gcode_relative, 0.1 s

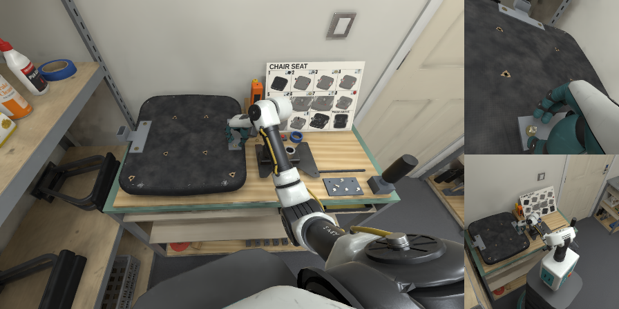R 544 -218 127, 4 10 -99, 80 59 9, 25, tips 15 27 124, 23 67 125, 7 67 125, -10 40 66, -21 39 59. Base. Head -20 50. Camera 73 -30 677, 59 -22 -78, -34 -94 0

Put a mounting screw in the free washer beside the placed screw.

G91 G1 X-0.4 Y-1.4 Z7.4 A-0.4 B0.2 C-0.5 S18.8
M100 (thumb) 0.0 2.2 0.0
M100 (index) 0.0 -1.0 0.0
M100 (middle) 0.0 -1.0 0.0
M100 (ring) 0.0 -0.4 -2.8
M100 (little) -0.2 0.0 -2.0
